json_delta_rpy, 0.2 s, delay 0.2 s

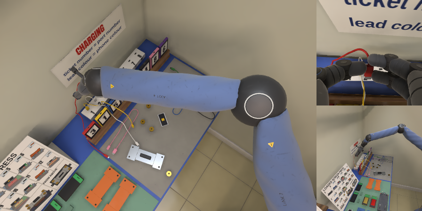R 662 -1079 1034, 35 -41 -84, -73 -68 2, 4, tips 0 -16 159, 15 7 161, -15 15 160. Base. Camera 427 -610 1880, -8 -35 -94, -98 19 1

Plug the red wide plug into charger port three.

{"arm": {"position": {"x": -3.7, "y": -13.7, "z": -27.7}, "rotation": {"roll": -1.9, "pitch": -0.8, "yaw": 0.3}, "grip": 0.00}, "base": {"forward": 0.1, "left": 0.0, "turn_left": 0.0}}
